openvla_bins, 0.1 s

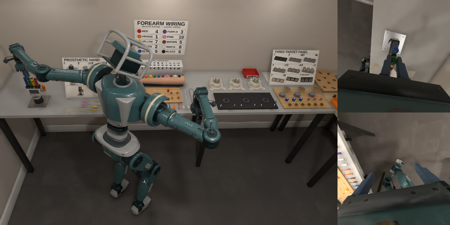R 169 37 1535, -6 71 71, 15 71 -69, 110. L -968 -250 1695, -7 71 70, -9 -71 70, 15. Base. Camera 2120, 6 -71 -71

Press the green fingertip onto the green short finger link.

128 128 128 128 128 128 255 128 129 129 128 128 128 0 128 128 128
